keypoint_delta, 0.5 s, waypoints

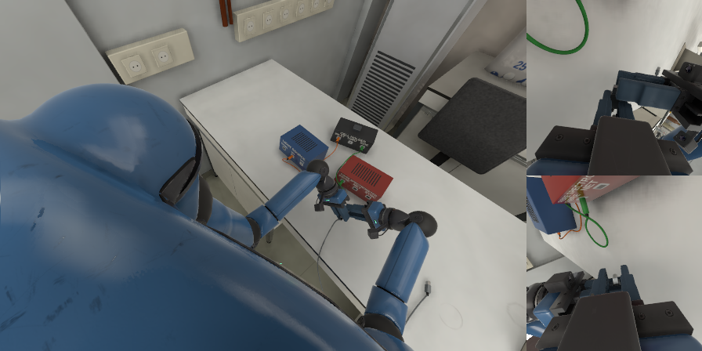R 332 716 293, -53 70 47, 52 71 -47, 24. L 304 723 274, 53 70 -47, 52 -71 -47, 14. Base. Head 42 58. Camera 794, 0 85 53, 100 0 0

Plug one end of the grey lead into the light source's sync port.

R523464442515525489527521479 L485496513491513507505493494 B500500500 E496499
